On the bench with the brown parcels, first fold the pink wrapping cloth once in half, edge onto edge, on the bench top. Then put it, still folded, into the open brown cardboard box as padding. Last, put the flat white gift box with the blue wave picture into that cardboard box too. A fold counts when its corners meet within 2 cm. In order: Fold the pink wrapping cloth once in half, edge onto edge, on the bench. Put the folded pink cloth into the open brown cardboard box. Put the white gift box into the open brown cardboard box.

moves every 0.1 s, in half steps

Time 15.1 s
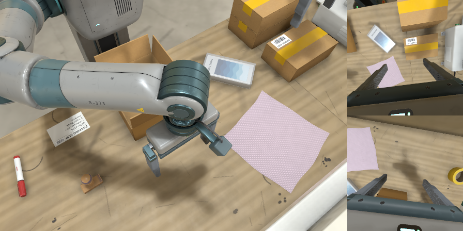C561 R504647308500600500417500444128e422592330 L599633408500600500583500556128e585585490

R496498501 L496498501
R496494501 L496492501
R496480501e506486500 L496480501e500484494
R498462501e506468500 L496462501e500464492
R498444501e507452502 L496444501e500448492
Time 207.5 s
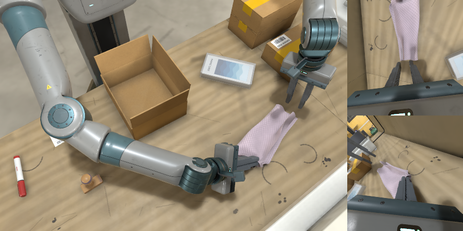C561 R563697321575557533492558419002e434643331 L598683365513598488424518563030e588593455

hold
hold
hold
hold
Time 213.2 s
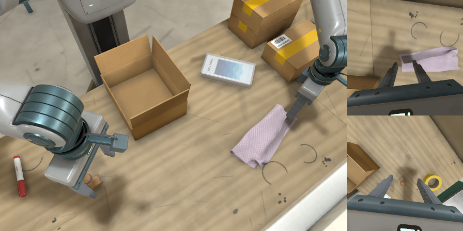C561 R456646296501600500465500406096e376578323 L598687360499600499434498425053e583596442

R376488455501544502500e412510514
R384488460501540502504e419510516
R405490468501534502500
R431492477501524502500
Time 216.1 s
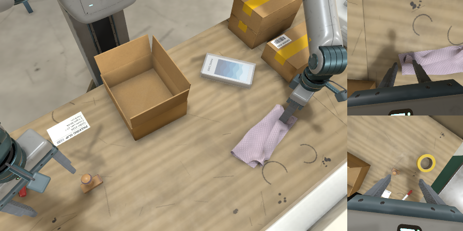C561 R434644288500600500441500419100e357580326 L596697362499600499434498425053e584601443

hold
L500488500
L500478500
L502466499
L500460500
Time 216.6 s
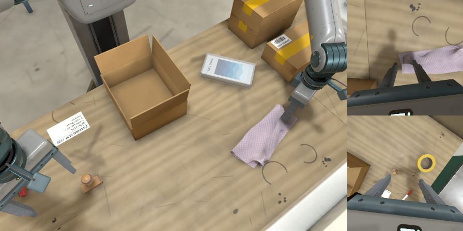C561 R434644288500600500441500419100e357580326 L596694362499600499434498425053e584599443

L501454502
L499454502
L499468502
hold
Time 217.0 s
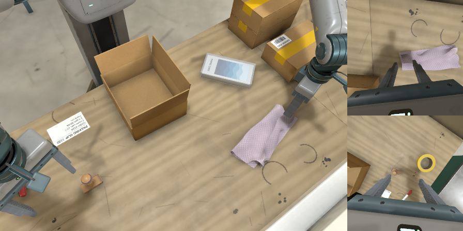C561 R434644288500600500441500419100e357580326 L596687362499600499434498425053e584596444

L501494502
hold
hold
L489498483498500499495
L475496459495500497484e479500458
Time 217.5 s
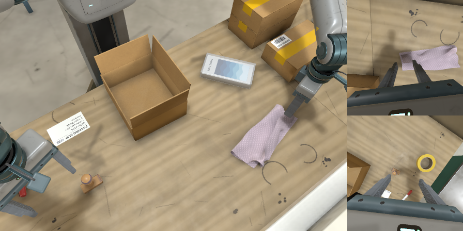C561 R434644288500600500441500419100e357580326 L596687361499600499434498425048e583595444

L457496425493500496500
L449494405492500494489
L440494389490500495500
L437494385489500493489
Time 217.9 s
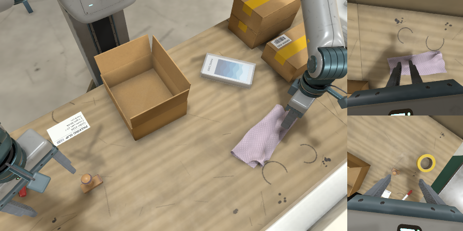C561 R434644288500600500441500419100e357580326 L588687346502600494433497425026e577596432

L436496383488500493500
L439500385488500493500
L445510391
L452522402
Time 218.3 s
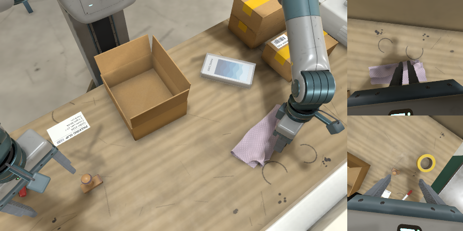C561 R434644288500600500441500419100e357580326 L578687326505599489433495426015e565600417

L462534422
L474542441498500499500
L486546467
L492542488
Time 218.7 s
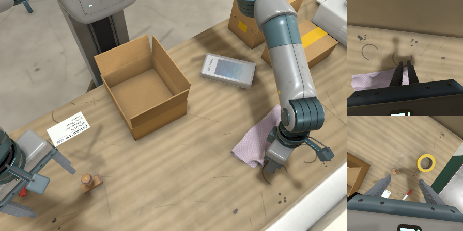C561 R434645287500600500441501419100e357580326 L572694313505599488433494426015e552610404

L498528499
hold
hold
L499498504
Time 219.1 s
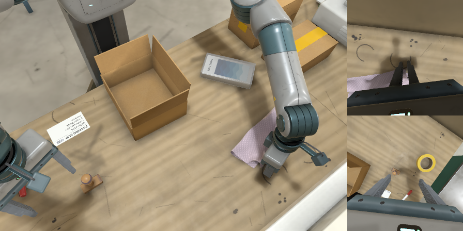C561 R434644288500600500441500419100e357580326 L572698313505599488433494426015e550613403

hold
hold
hold
L500496506
L500496508
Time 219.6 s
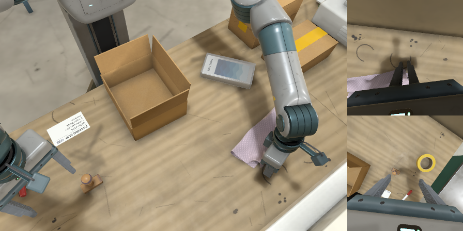C561 R434644288500600500441501419100e357580326 L572698313505599487433494426015e551613404

hold
hold
hold
hold
L498508507500500500497
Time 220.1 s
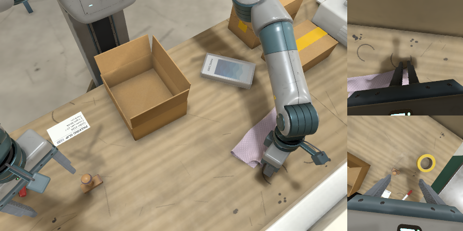C561 R434644288500600500441501419100e357580326 L572697313506599487433494426015e551612404

L497516511
L491518513
L488510514
L485502513
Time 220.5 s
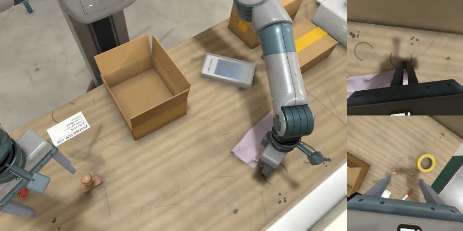C561 R434644288500600500441501419100e357580326 L571700314505599488433494426012e553613405

L485498513
L483496513
L483496511
L493488504
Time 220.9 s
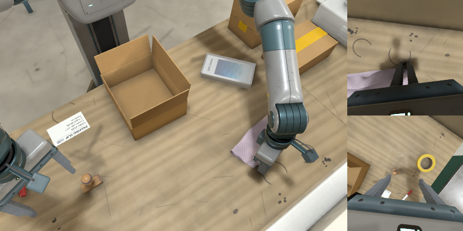C561 R434644288501600500441501419100e357580326 L568700316506599487433494426012e555610407

L504478499498500501524
L508458498
L507442504500500500526
L505434509500500500500
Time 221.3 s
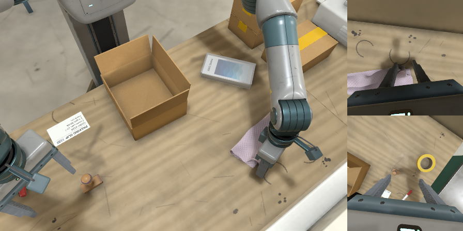C561 R434644287500600500441501419100e357580326 L569695315506599487433494426053e555607407

L503440512
L500458508
hold
hold
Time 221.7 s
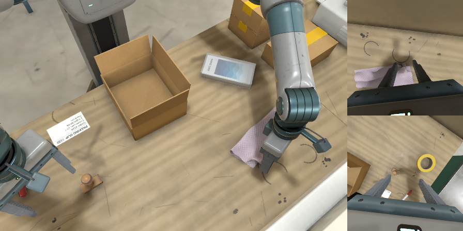C561 R434644288501600500441501419100e357580326 L569687316506599487433494426053e557602409

hold
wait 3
L501498502
hold
hold
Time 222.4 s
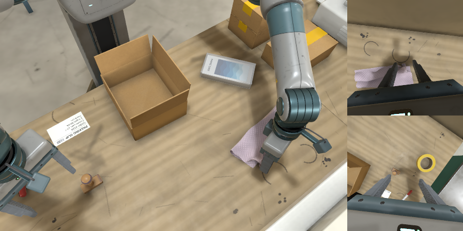C561 R434644288500600500441501419100e357580326 L569687316506599487433494426053e556603408

hold
L492514515
L487530525e511504509
L484542532
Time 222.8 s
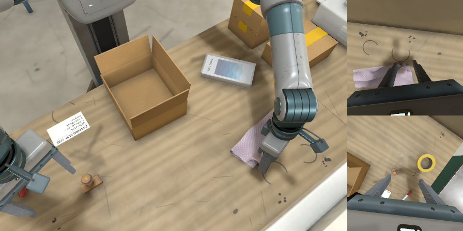C561 R434644288501600500441501419100e357580326 L568689317506599487433494426053e558603410

L489542526
L491538519
L493534511
L492526502
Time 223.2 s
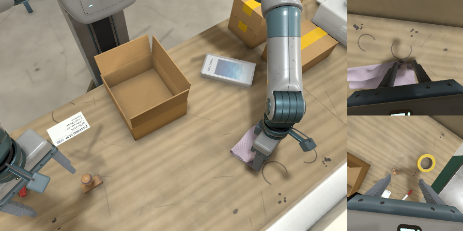C561 R434644288501600500441501419100e357580326 L566696320506599487433494426053e560604411

L491518497
L485510492
L483504491
L482500489
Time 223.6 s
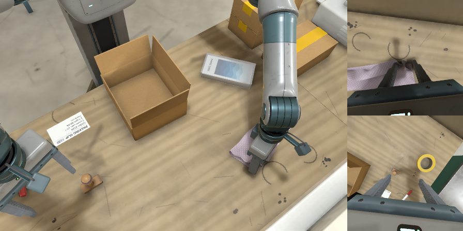C561 R434644288500600500441501419100e357580326 L564699319506599487433494426053e558606410

L485498490
L488498493
hold
hold
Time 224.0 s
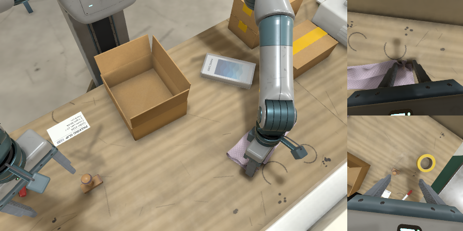C561 R434644288500600500441501419100e357580326 L562699317506599487433494426053e556607408

hold
hold
L501488504
L501478504
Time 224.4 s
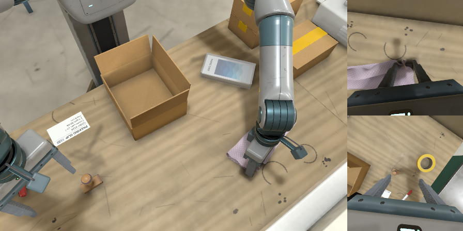C561 R434644288500600500441501419100e357580326 L562699317506599487433494426053e556606408

L501470504
L502468506
L506460507
L512452507
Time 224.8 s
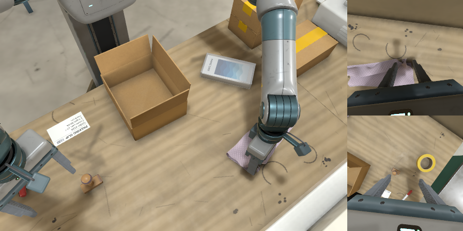C561 R434644288500600500441501419100e357580326 L562694317506599487433494426053e557603409

L514448506
L512454507
L510468505
hold
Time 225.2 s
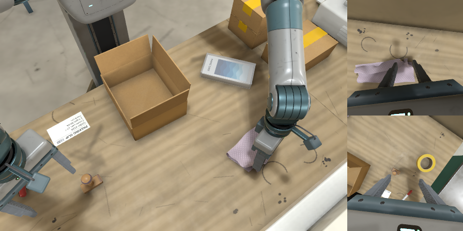C561 R434644288501600500441501419100e357580326 L564686318506599487433494426053e558599410

hold
hold
hold
R517498509500492500497 L505498511501492502500
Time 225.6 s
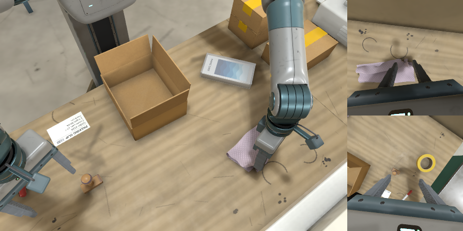C561 R434644288500600500441501419100e357580326 L565686318506599487433494426053e558599410

R539500518500484500489 L512496519502482501500
R571504527500472500500 L522496531503470503500
R592506535498464501492e578488483 L530494539506462505500
R606510540498458501500 L534494544506456507500
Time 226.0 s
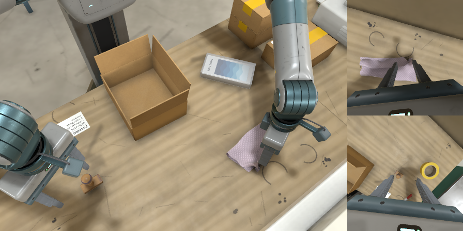C561 R446646292500600500456500410081e365579325 L569685323505599490448495415053e560598412

R613508542500456500492 L535494546506454507497
R613510542500454500500 L535492546506454507500
R613510542500454500492e605502488 L533492547506454507500
R613510544499454498500e607500493 L535492546506452507500
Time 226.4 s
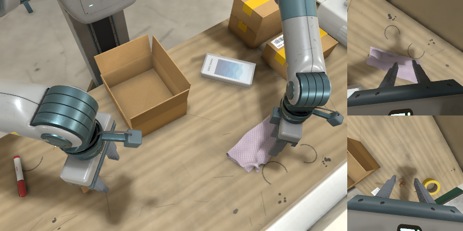C561 R465648298499600500482500402065e381578322 L575684330503600495474496404050e563596416

R613508544499454498491 L533494547506452507500
R613508544499454498500 L533496547506452507500
R613508542499454498492 L531498547506452505500
R613510542500454500500e613512508 L530500543503454503500e515494521
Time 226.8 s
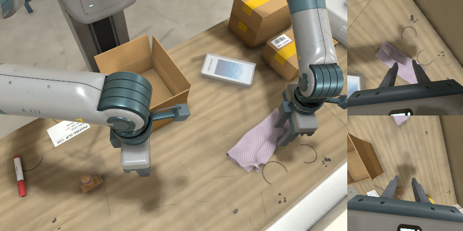C561 R485649305500600500510500400048e399579322 L580684338501600499503499400050e567595420

R613510542500454500492e615514514 L527500542498454501500
R611516536499452498500e616516518 L527500540496454499500
R603520532501456496500 L527500540495452497500
R584524523507478489500 L525502541495452497500e527498534
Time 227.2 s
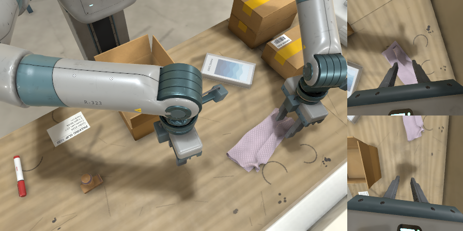C561 R504652311500600501537501407040e418581325 L585685344502600497531497405050e572592427

R562522513515502481497 L524502539495452497500e527502534
R545524505522520477500 L522504539496452499500e530514539
R540524503526526474500 L522502537495452497500e527512536
R537526499526528474500 L522502539495454497500e524508532
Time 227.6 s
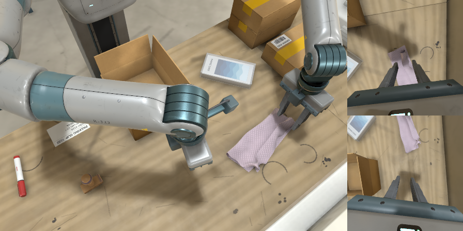C561 R513657313513598513528509404037e421588324 L590685351504600495557493418050e577591435

R537528497527528473496 L522504537495456497500e516496526
R534528496527528473500 L518502532498464499500e510496520
R534528496527528473500 L513500521498474499500
R536528494527528471500 L506498513500486500500
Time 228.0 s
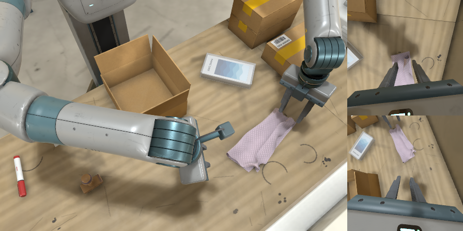C561 R520662312531592525514522403033e417597321 L593686355507600494572491432050e580590440

R536528494527528471496
R535528492527528473500
R535526492526528474500
R538526493526528474500
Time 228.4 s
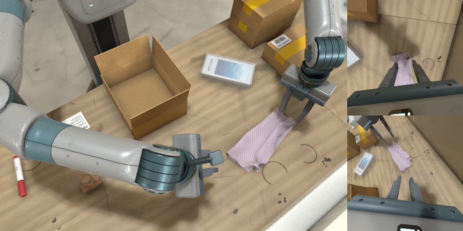C561 R526667310550580532502536407029e413608319 L593686356506600494573491433050e580590440

R536526494526528474497
R536526494527528473500
R536524494527528473500e486570502
R534526494524526474500e488566503
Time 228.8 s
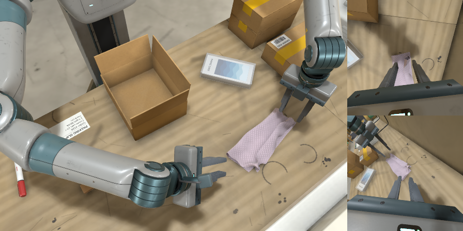C561 R533672309567566535494551414026e409620319 L593686356506600494573491433050e580590440

R533526499520522477500
R537538506514514485500
R542548515
R546558522
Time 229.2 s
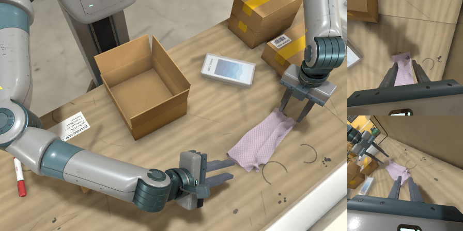C561 R539679309574557534492558419026e410630320 L593686356506600494573491433050e580590440

R547560524
R540554523
R533544521
R521526515
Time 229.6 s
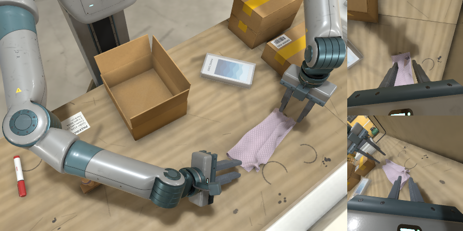C561 R547689313574557534492558419026e418636323 L593686356506600494573491432050e580590440

R509512508
hold
hold
L498498501
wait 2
R496498501
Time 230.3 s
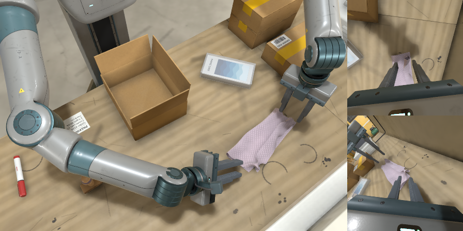C561 R547690313575557534492558419026e419637324 L593686356506600494573491433050e580590440

hold
Re507496502
hold
R498496501
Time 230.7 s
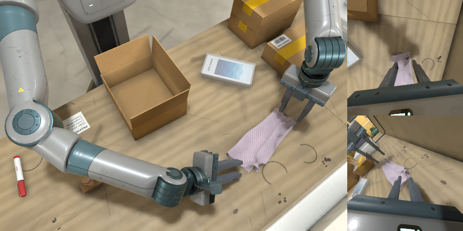C561 R547690313575557534492558419026e419637324 L593686356506600494573491432050e580590440

L499498502
R499498502496498501500
R499498504492494500500
R502498506484486503500
R506498505478478504500
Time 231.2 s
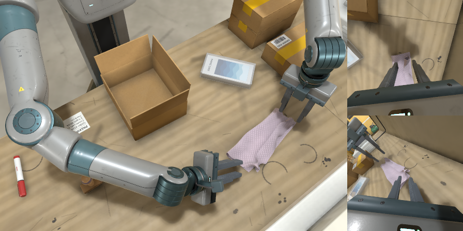C561 R547690313573559534494555417026e420636324 L593686356506600494573491432050e580590440

R508496506473474506503
R508496506469472507500
R508496506467470508500
R507496504467470508500
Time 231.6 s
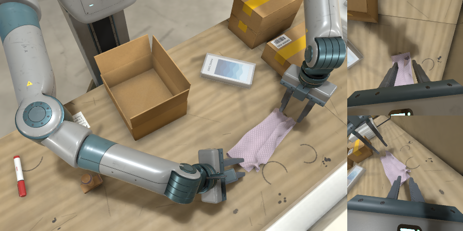C561 R549690314565568534507540408029e427631325 L593686356506600494573491433050e580590440

R507496504467470508500
R508498506467470508500
R507498504466470506504
R507498504466468506500
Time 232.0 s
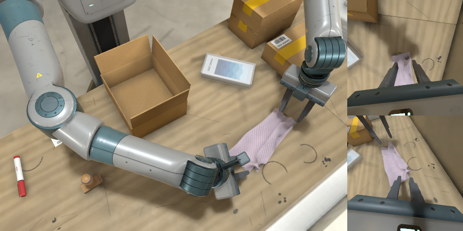C561 R551690315556577531523522405033e435627328 L593686356506600494573491432050e580590440

R507498502465470508500
R509496503465470508500e555470523
R509496502467470508503e549470525
R509494502467470508500
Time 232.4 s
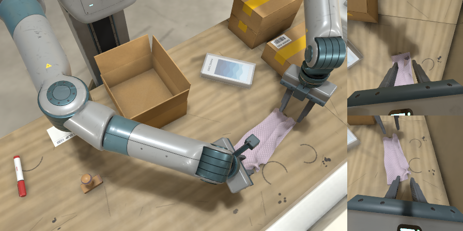C561 R553690315547585524540504408036e442622331 L593686356506600494573491433050e580590440

R507496502467470508500
R509494502466470506500
R507496502466470506503
R509498502467470508500
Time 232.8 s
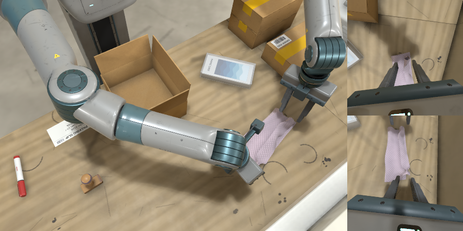C561 R555689315540590515556488418039e448617334 L593686356506600494573491433050e580590440

R511498501469472507500 L499502498500500500490
R514500504475476505500 L505514490
R521506506482484503500 L507522488
R533516511 L505526488
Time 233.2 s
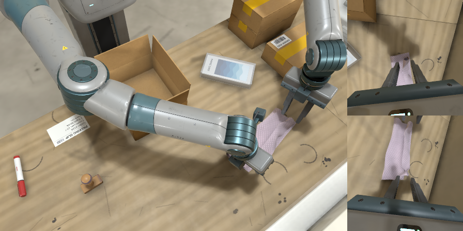C561 R558690315535593506568478430039e453615337 L594688355506600494573492433040e580592439

R533524513 L500526494
R524528512 L500526500
R511528507 L499526502
R501528502 L496524501
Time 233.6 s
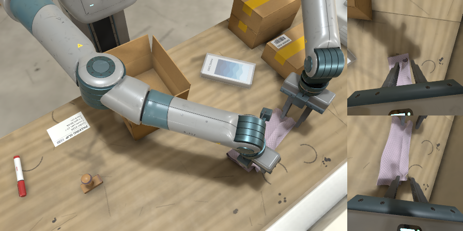C561 R563695317535594505569478431039e460619343 L595693354506600494573492432040e580595437

R497522503 L496520501
R496514501
hold
hold
